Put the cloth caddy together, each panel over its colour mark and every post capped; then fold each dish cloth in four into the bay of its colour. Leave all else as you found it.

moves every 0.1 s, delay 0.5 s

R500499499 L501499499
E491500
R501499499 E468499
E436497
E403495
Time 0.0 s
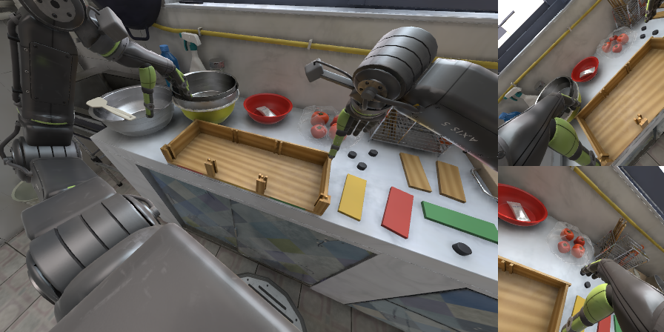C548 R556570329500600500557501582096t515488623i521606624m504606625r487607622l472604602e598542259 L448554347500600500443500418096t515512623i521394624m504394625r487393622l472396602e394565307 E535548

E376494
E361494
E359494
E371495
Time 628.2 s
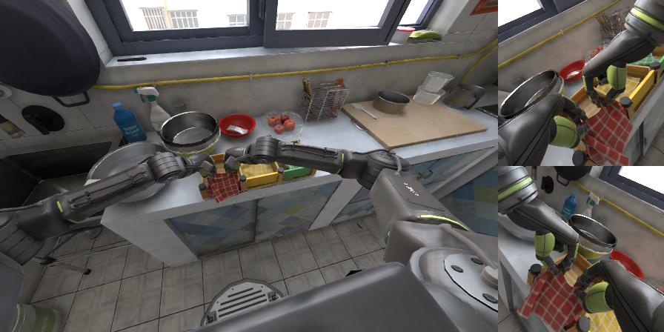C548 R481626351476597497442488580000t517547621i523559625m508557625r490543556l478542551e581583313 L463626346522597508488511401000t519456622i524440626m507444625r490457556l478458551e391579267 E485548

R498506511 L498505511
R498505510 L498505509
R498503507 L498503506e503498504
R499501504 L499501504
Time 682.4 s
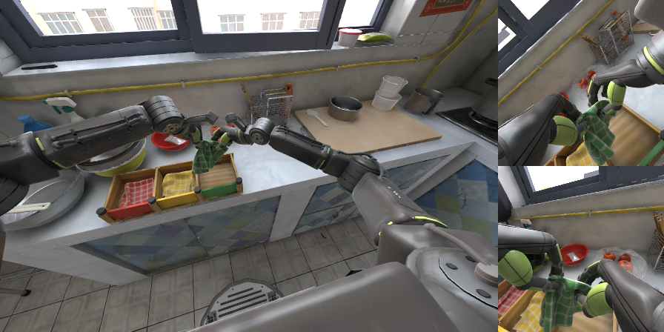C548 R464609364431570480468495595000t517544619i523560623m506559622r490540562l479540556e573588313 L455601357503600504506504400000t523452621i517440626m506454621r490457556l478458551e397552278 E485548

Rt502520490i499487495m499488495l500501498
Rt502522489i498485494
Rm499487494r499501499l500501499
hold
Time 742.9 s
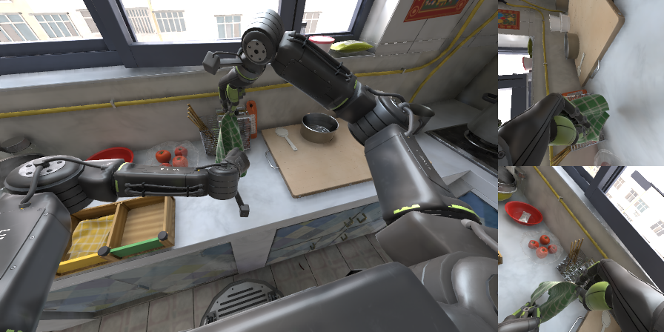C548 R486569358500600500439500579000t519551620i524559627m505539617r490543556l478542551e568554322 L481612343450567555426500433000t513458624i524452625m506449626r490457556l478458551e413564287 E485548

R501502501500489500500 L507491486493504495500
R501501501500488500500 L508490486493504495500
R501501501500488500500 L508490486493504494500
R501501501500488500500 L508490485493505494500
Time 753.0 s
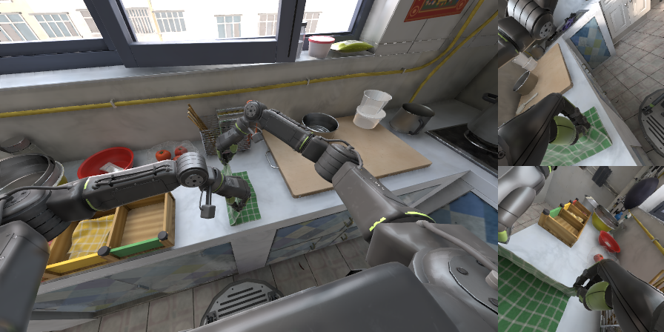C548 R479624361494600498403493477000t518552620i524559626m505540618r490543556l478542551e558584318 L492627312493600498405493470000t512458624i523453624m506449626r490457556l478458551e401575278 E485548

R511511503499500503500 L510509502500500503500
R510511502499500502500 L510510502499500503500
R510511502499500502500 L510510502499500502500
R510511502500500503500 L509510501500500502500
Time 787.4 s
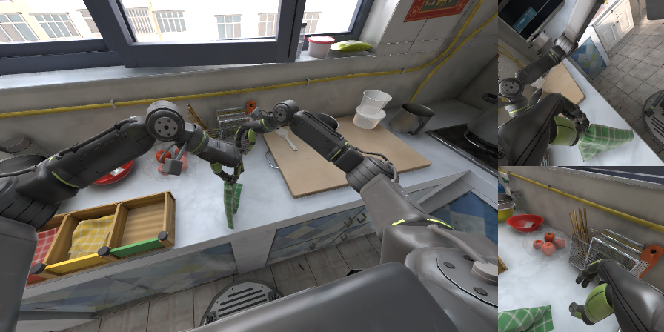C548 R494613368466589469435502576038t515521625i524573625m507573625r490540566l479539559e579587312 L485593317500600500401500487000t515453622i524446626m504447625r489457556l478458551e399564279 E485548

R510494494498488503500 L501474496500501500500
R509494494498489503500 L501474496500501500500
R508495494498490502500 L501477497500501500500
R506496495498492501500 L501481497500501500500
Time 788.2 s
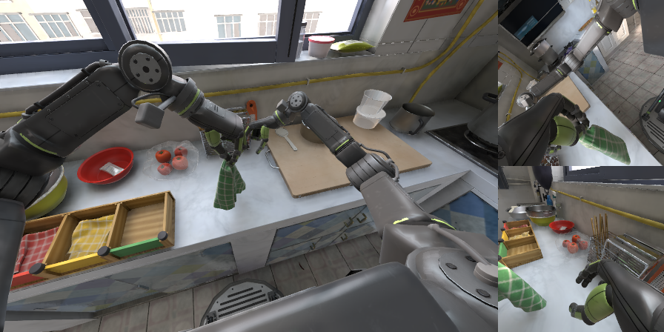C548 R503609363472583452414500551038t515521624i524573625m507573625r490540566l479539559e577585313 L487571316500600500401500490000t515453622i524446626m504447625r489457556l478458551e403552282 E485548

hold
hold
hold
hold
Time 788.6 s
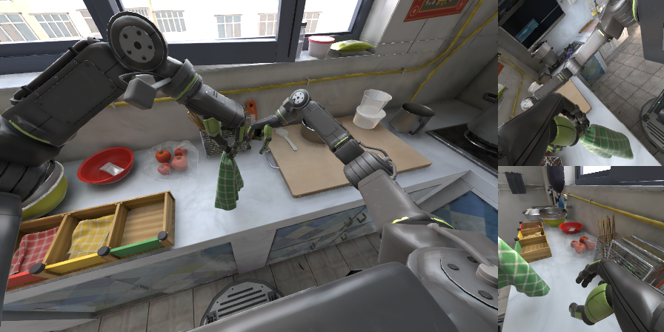C548 R505608362474582449410500544038t515521624i524573625m507573625r490540566l479539559e575585314 L487566315500600500400500490000t515453622i524446626m504447625r489457556l478458551e404550283 E485548

R499498498 L498500498
Le497498498
hold
R499499499
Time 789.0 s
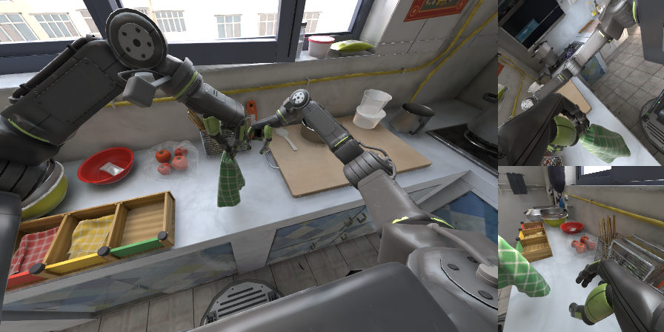C548 R505609362474582449410500544038t515521624i524573625m507573625r490540566l479539559e575585314 L488566315500600500400500490000t515453622i524446626m504447625r489457556l478458551e404550283 E485548

hold
hold
hold
hold
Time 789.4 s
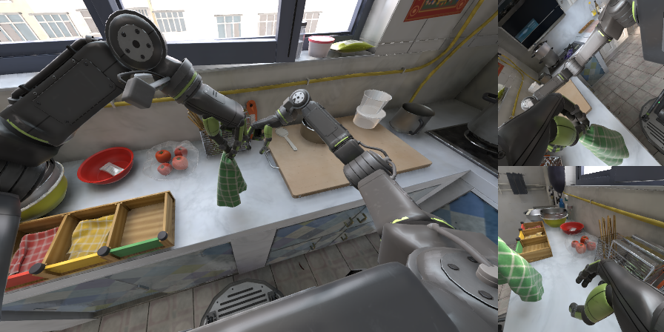C548 R505608362474582449410500544038t515521624i524573625m507573625r490540566l479539559e576585314 L487566315500600500400500490000t515453622i524446626m504447625r489457556l478458551e403549282 E485548

hold
hold
hold
hold
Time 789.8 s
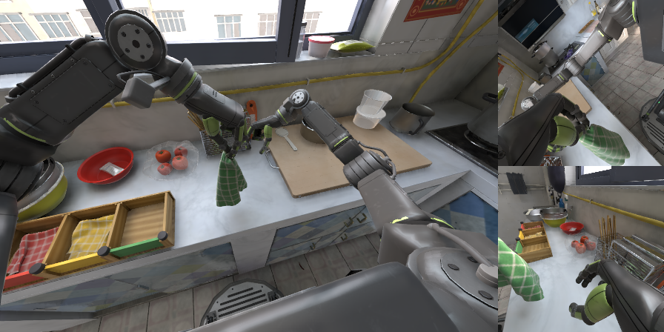C548 R504608362474582449410500544038t515521624i524573625m507573625r490540566l479539559e575585314 L487566315500600499400500490000t515453622i524446626m504447625r489457556l478458551e403549282 E485548

hold
hold
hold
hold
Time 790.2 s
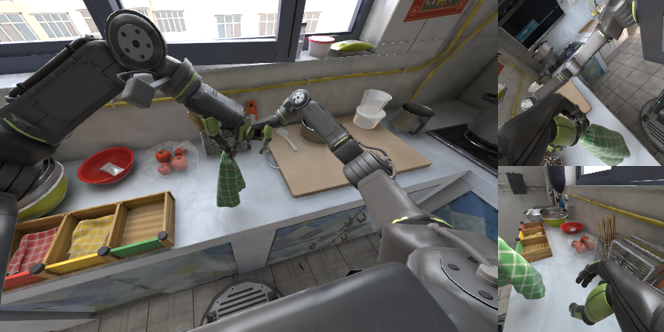C548 R504608362474582449410500544038t515521624i524573625m507573625r490540566l479539559e575585314 L487566315500600500400500490000t515453622i524446626m504447625r489457556l478458551e404549282 E485548

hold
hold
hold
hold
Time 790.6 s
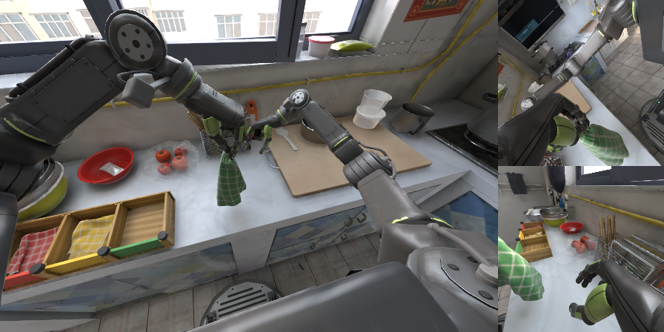C548 R504608362474582449410500544038t515521624i524573625m507573625r490540566l479539559e575585314 L487566315500600500400500490000t515453622i524446626m504447625r489457556l478458551e404549282 E485548

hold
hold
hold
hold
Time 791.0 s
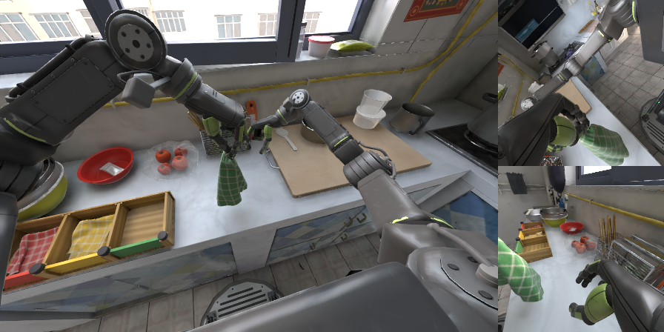C548 R504608362474582449410500544038t515521624i524573625m507573625r490540566l479539559e575585314 L487566315500600500400500490000t515453622i524446626m504447625r489457556l478458551e404549282 E485548

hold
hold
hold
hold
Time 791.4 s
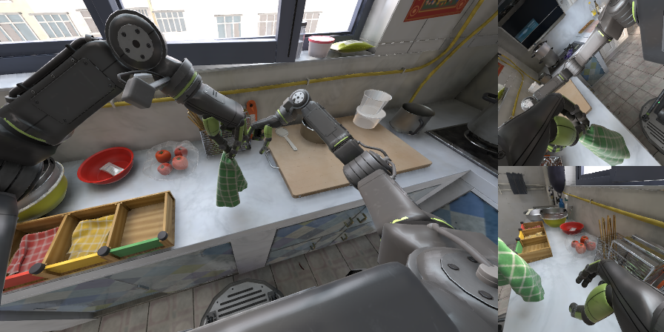C548 R504608362474582449410500544038t515521624i524573625m507573625r490540566l479539559e575585314 L487566315500600500400500490000t515453622i524446626m504447625r489457556l478458551e404549282 E485548

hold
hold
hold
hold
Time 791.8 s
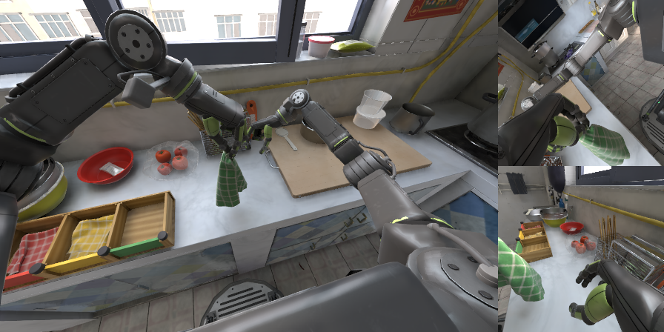C548 R504608362474582449410500544038t515521624i524573625m507573625r490540566l479539559e575585314 L487566315500600500400500490000t515453622i524446626m504447625r489457556l478458551e404549282 E485548

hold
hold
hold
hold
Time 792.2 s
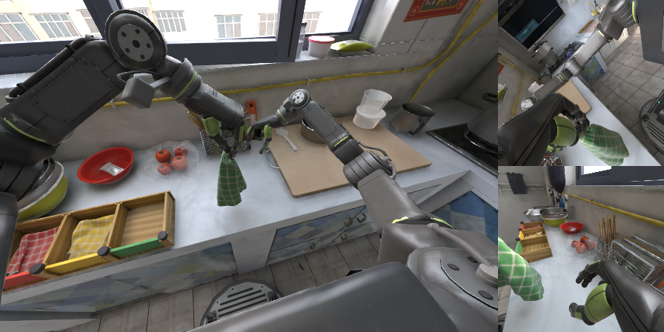C548 R504608362474582449410500544038t515521624i524573625m507573625r490540566l479539559e575585314 L487566315500600500400500490000t515453622i524446626m504447625r489457556l478458551e404549282 E485548

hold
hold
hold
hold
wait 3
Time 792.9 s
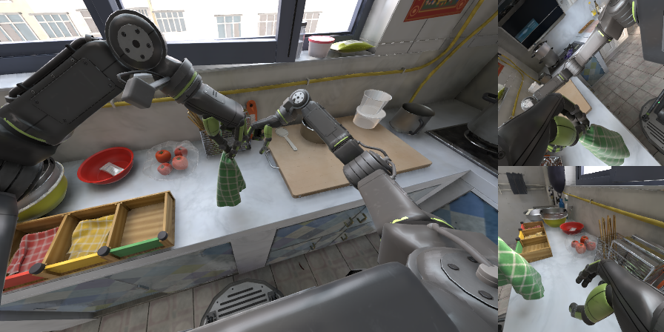C548 R504608362474582449410500544038t515521624i524573625m507573625r490540566l479539559e575585314 L487566315500600500400500490000t515453622i524446626m504447625r489457556l478458551e404549282 E485548

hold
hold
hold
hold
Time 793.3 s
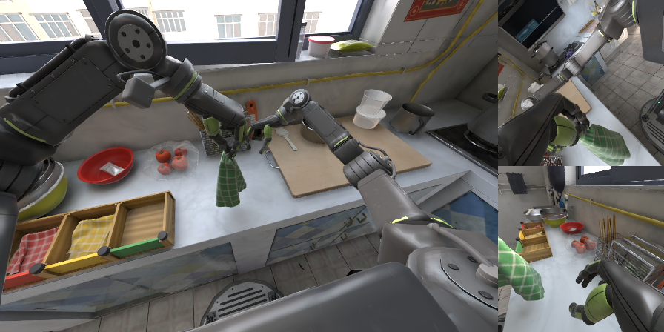C548 R504608362474582449410500544038t515521624i524573625m507573625r490540566l479539559e575585314 L487566315500600500400500490000t515453622i524446626m504447625r489457556l478458551e404549282 E485548

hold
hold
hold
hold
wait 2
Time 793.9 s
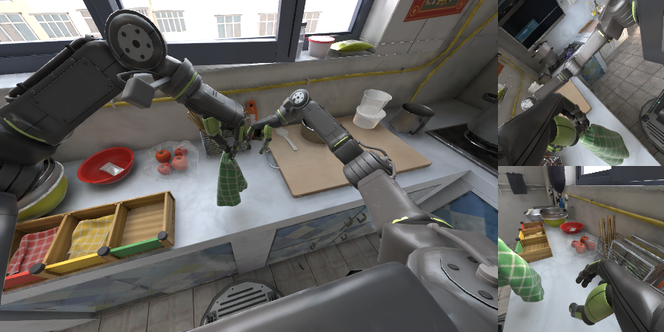C548 R504608362474582449410500544038t515521624i524573625m507573625r490540566l479539559e575585314 L487566315500600500400500490000t515453622i524446626m504447625r489457556l478458551e404549282 E485548

R500498498500501500500
R500498497500502500500
R500498495499504501500 L499499499
R501497494498506501500
R502497492498507502500 L498499501
R502496490498509503500 L497499502500501500500
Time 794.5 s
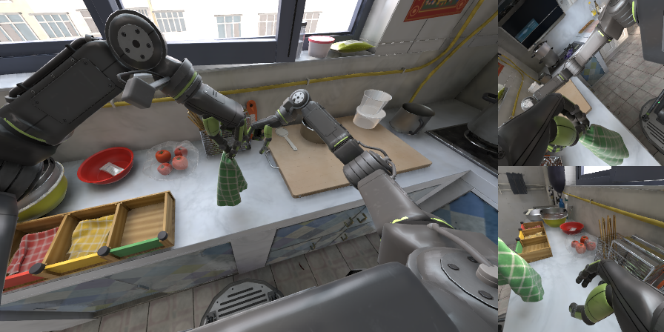C548 R504608362474582449410500544038t515521624i524573625m507573625r490540566l479539559e576585314 L487566315500600500400500490000t515453622i524446626m504447625r489457556l478458551e404549282 E485548

R502497489497510503500 L496500502
R502497490497510503500 L495500503
R502497490497510503500 L494500504
R502496489497510503500e518501488 L494500504
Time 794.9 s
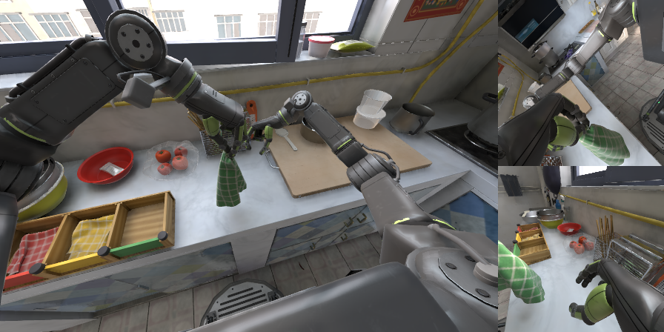C548 R505608361470581449414500550038t515521624i524573625m507573625r490540566l479539559e580587311 L487566315500600500400500490000t515453622i524446626m504447625r489457556l478458551e404549282 E485548

R502496489497510502500 L494501504
R502496489497510502500 L494501505
R502497489497510503500 L493501505
R502497489497510503500 L494500504
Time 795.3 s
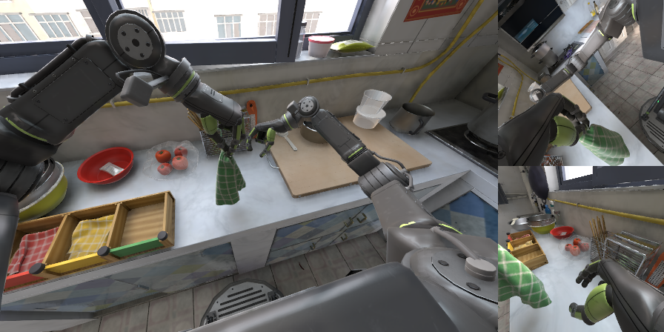C548 R505607356458576452423498564038t515521624i524573625m507573625r490540566l479539559e588590306 L485566317500600499400500491000t515453622i524446626m504447625r489457556l478458551e403550282 E485548

R502496489497510503500 L494500504500501500500
R501496489497510503500 L493500504
R499498489498510503500 L493500504
R497499489498509502500 L493500504
